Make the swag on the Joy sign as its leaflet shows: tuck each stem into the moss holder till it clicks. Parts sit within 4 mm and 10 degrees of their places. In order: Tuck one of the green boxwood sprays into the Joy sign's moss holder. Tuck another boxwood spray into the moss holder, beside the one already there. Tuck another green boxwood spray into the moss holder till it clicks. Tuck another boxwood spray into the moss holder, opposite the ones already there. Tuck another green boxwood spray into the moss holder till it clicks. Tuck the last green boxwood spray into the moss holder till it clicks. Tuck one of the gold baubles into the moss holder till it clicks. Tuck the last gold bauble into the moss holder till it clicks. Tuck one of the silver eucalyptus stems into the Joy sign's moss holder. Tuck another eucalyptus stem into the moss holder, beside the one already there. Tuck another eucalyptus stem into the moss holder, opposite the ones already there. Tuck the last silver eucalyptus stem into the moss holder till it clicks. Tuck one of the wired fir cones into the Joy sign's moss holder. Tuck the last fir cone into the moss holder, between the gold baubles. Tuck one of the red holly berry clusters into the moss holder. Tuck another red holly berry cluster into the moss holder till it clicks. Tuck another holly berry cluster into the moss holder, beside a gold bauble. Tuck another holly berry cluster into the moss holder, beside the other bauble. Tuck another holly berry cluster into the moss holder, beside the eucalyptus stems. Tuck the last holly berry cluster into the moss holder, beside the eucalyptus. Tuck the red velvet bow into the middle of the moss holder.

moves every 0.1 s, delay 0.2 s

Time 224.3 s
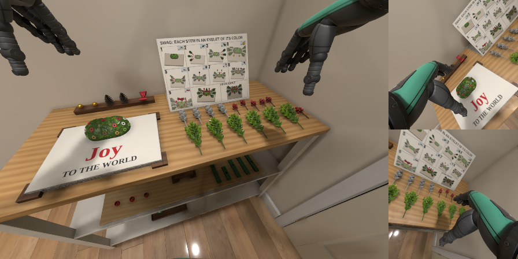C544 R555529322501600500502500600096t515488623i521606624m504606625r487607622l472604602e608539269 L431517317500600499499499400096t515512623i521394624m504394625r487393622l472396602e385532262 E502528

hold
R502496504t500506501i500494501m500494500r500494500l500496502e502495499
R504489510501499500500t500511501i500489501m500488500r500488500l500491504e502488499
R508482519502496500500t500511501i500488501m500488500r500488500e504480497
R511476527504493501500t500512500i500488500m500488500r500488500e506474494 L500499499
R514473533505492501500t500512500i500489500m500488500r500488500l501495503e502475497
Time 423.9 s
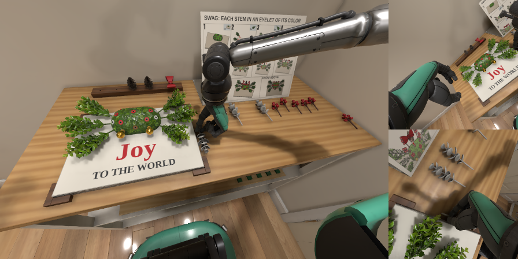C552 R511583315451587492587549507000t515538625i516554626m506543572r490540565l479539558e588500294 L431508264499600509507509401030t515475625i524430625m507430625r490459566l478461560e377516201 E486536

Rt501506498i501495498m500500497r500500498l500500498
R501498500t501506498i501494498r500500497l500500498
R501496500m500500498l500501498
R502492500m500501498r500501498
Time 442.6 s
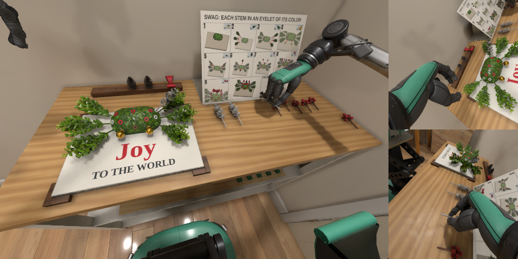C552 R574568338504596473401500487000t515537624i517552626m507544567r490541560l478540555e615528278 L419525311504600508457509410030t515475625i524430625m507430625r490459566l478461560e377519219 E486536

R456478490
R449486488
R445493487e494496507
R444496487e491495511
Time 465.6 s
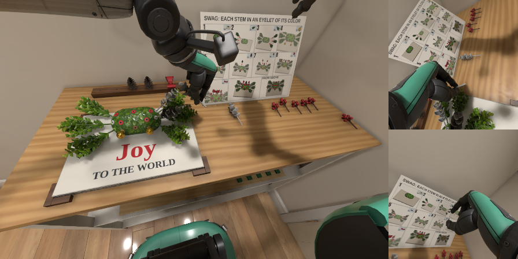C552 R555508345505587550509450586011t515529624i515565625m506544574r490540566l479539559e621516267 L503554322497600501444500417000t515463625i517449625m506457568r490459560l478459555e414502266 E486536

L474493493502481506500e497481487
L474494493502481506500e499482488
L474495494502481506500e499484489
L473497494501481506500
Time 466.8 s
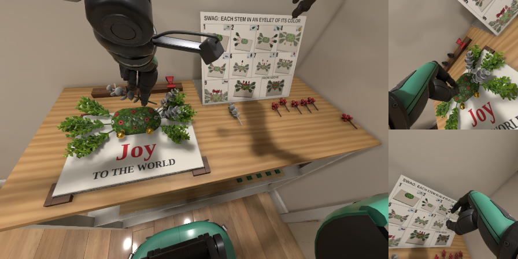C552 R555508345505587550510450586011t515529624i515565625m506544574r490540566l479539559e621516267 L468552313473596491523498403000t515463625i517449625m506457568r490459560l478459555e412488256 E486536

L474506495498481506500
L474507495497482506500e503498501
L473508494497482505500e503499501
L474509494496481505500e502501502
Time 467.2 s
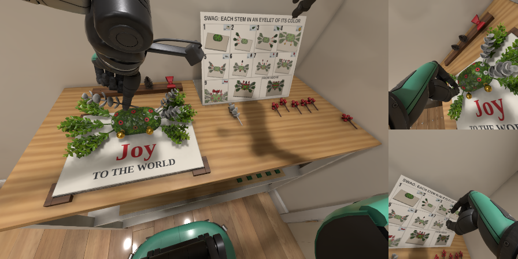C552 R555508345505587550510450586011t515529624i515565625m506544574r490540566l479539559e621516267 L459555311470594482546498411000t515463625i517449625m506457568r490459560l478459555e413488256 E486536

L474510495496481505500
L473512496496481505500
L471514495496482504500
L470519495497487503500
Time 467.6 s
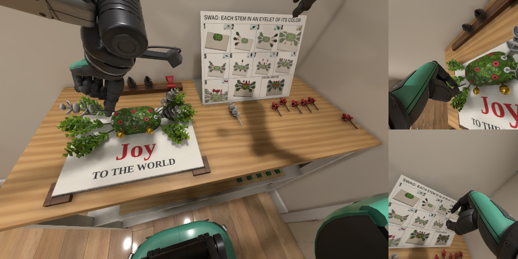C552 R555508345505587550510450586011t515529624i515565625m506544574r490540566l479539559e621516267 L447558308471590468569497427000t515463625i517449625m506457568r490459560l478459555e413489257 E486536

L473522497498492502500
L485519501499496501500
L499514504
L504507504e507501506
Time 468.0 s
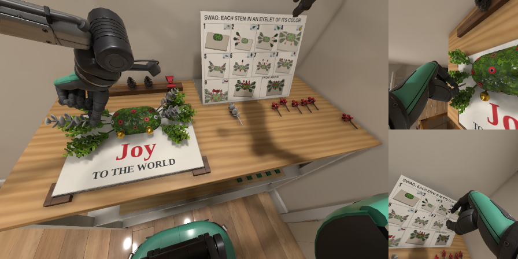C552 R555508345505587550509450586011t515529624i515565625m506544574r490540566l479539559e621516267 L437567307473588461578496438000t515463625i517449625m506457568r490459560l478459555e409493258 E486536

hold
hold
hold
L500500500
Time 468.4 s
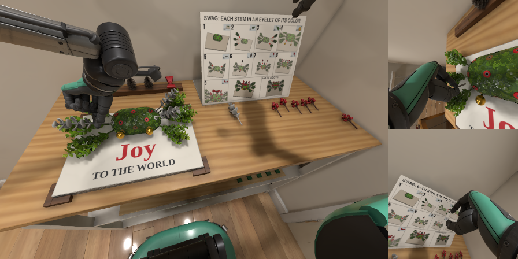C552 R555508345505587550510450586011t515529624i515565625m506544574r490540566l479539559e621516267 L438569308473588461578497438000t515463625i517449625m506457568r490459560l478459555e411494259 E486536

hold
hold
hold
L502500503496499506500
L504500506493498510500
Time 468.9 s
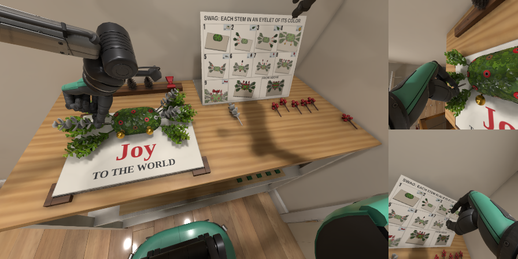C552 R555508345505587550510450586011t515529624i515565625m506544574r490540566l479539559e621516267 L438569308473588461578497438000t515463625i517449625m506457568r490459560l478459555e411494259 E486536

L505501505495498508500
L502500502
L500499500500500501500
L499499499
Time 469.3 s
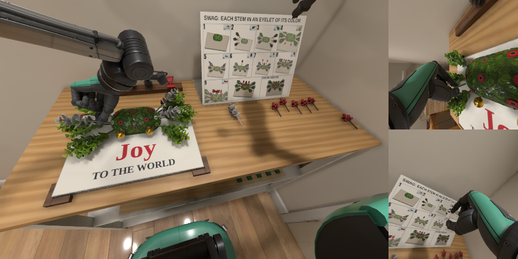C552 R555508345505587550510450586011t515529624i515565625m506544574r490540566l479539559e620516266 L439569309466582455580500440000t515463625i517449625m506457568r490459560l478459555e417495264 E486536

hold
hold
hold
hold
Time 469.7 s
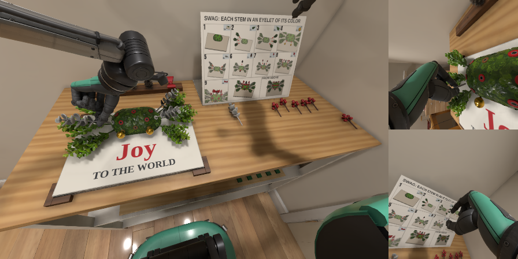C552 R555508345505587550510450586011t515529624i515565625m506544574r490540566l479539559e621516267 L439569309465582455580501440000t515463625i517449625m506457568r490459560l478459555e417495264 E486536

L502498501
L503497502
hold
hold
hold
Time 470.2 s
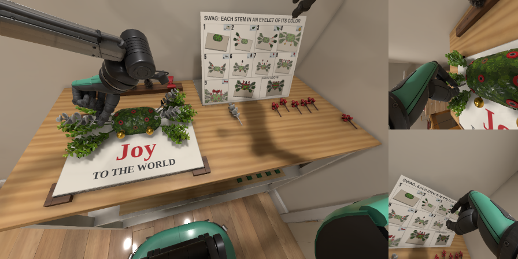C552 R555508345505587550510450586011t515529624i515565625m506544574r490540566l479539559e621516267 L440568310465582455580501440000t515463625i517449625m506457568r490459560l478459555e418495264 E486536

hold
hold
L500501499499500502500
L499502498498500502500
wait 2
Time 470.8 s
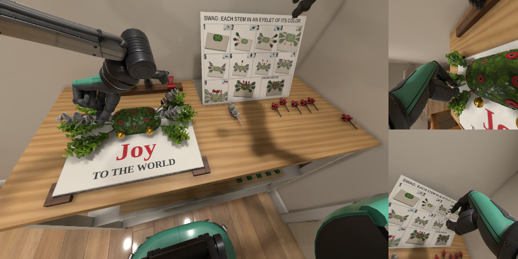C552 R555508345505587550510450586011t515529624i515565625m506544574r490540566l479539559e621516267 L440568310464581454580501440000t515463625i517449625m506457568r490459560l478459555e419495265 E486536

L500500500500500501500
hold
hold
hold
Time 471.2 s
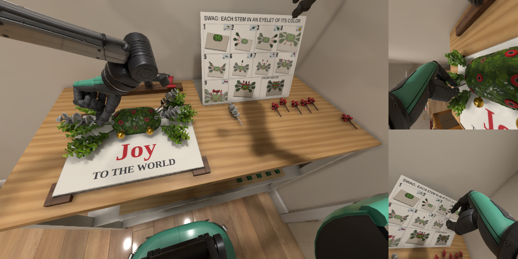C552 R555508345505587550510450586011t515529624i515565625m506544574r490540566l479539559e621516267 L440569309463580453580501440000t515463625i517449625m506457568r490459560l478459555e419495265 E486536

L500498500
L501497501500499501500
hold
hold
hold
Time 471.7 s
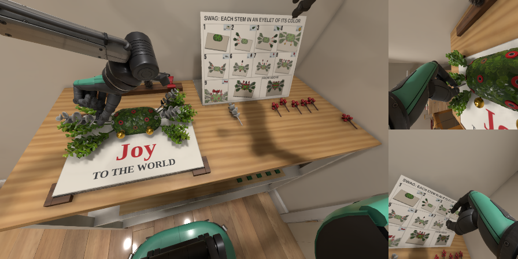C552 R555508345505587550510450586011t515529624i515565625m506544574r490540566l479539559e621516267 L440568310463580453580502440000t515463625i517449625m506457568r490459560l478459555e420495266 E486536

hold
hold
L500501499
L499502498500501499500
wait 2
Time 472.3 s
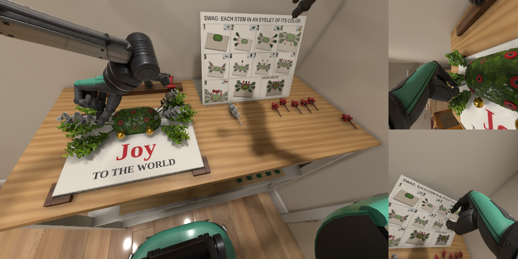C552 R555508345505587550510450586011t515529624i515565625m506544574r490540566l479539559e621516267 L440569309463580453580502440000t515463625i517449626m506457568r490459560l478459555e419495265 E486536

hold
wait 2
L501498501499499501500
hold
L501498501
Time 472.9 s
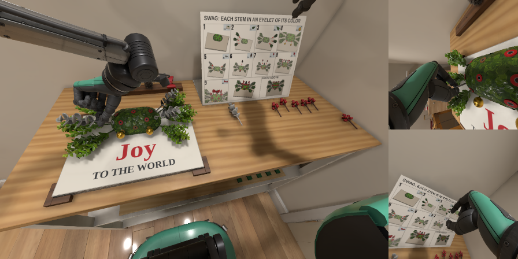C552 R555508345505587550510450586011t515529624i515565625m506544574r490540566l479539559e621516267 L440569309463580453580501440000t515463625i517449626m506457568r490459560l478459555e420495266 E486536

hold
hold
hold
hold
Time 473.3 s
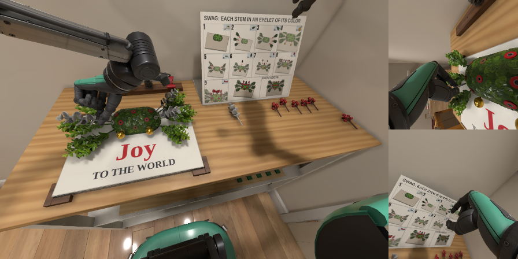C552 R555508345505587550510450586011t515529624i515565625m506544574r490540566l479539559e621516267 L440568310463580452580501440000t515463624i517449626m506457568r490459560l478459555e420495266 E486536

L499501499502501497500
L497501498504502494500
L496501497505502493500
L496501497505501493500
L498501498503500495500
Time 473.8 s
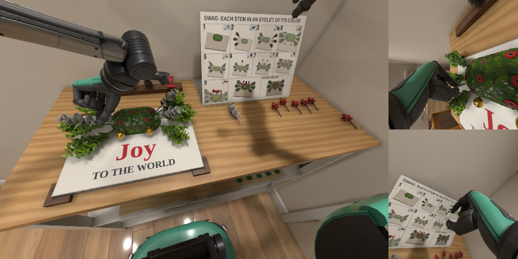C552 R555508345505587550510450586011t515529624i515565625m506544574r490540566l479539559e621516267 L439569309466583456579500439000t515463624i517448626m506457568r490459560l478459555e416495263 E486536

hold
hold
hold
hold
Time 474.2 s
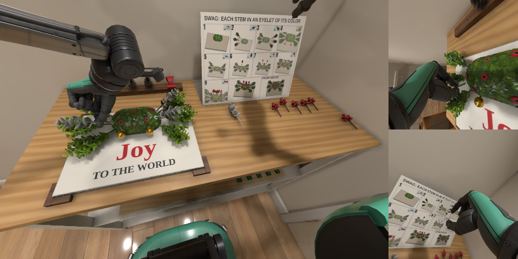C552 R555508345505587550510450586011t515529624i515565625m506544574r490540566l479539559e621516267 L439569309471587459579497439000t515463624i517448626m506457568r490459560l478459555e413495261 E486536

L501501500498501502500e506499503
L503502502497502503500e510498505
L503502503
L503502502
L502502501499500500500
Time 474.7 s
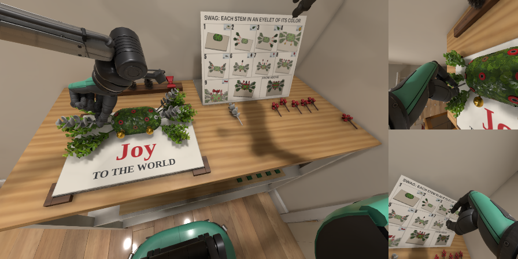C552 R555508345505587550510450586011t515529624i515565625m506544574r490540566l479539559e621516267 L439570310468585457578498437000t515463624i517448626m506457568r490459560l478459555e416494263 E486536

L502501501
hold
hold
hold
